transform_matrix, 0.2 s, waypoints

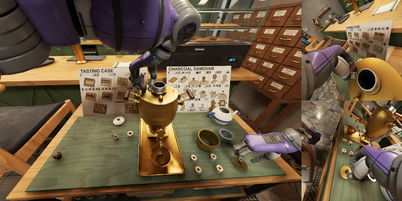R 316 -402 69, 0 0 -100, 46 89 0, 28, tips 15 26 124, 23 68 125, 6 68 126, -10 40 66. L 536 -34 288, 0 0 -100, -54 -84 -1, 29, tips 15 -24 124, 24 -69 125, 6 -69 126, -10 -40 66. Base. Head -8 37. Camera 196 -12 478, 79 -11 -60, -14 -99 0
right matrix: -0.889 0.458 -0.003 0.316 0.458 0.889 0.001 -0.402 0.003 -0.001 -1.000 0.069; gripper: 0.028; thumb: 0.015 0.026 0.124; index: 0.023 0.068 0.125; middle: 0.006 0.068 0.126; ring: -0.010 0.040 0.066
left matrix: 0.839 -0.544 0.002 0.536 -0.544 -0.839 0.005 -0.034 -0.001 -0.005 -1.000 0.288; gripper: 0.029; thumb: 0.015 -0.024 0.124; index: 0.024 -0.069 0.125; middle: 0.006 -0.069 0.126; ring: -0.010 -0.040 0.066
base: 0.000 0.000 0.000
head: -0.139 0.647

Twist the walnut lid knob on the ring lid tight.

right matrix: -0.889 0.459 -0.003 0.316 0.459 0.889 0.001 -0.402 0.003 -0.001 -1.000 0.069; index: 0.023 0.068 0.126
left matrix: 0.838 -0.545 0.002 0.536 -0.545 -0.838 0.006 -0.034 -0.002 -0.006 -1.000 0.288; gripper: 0.026; thumb: 0.015 -0.027 0.124; index: 0.024 -0.067 0.125; middle: 0.007 -0.066 0.126; ring: -0.010 -0.040 0.065
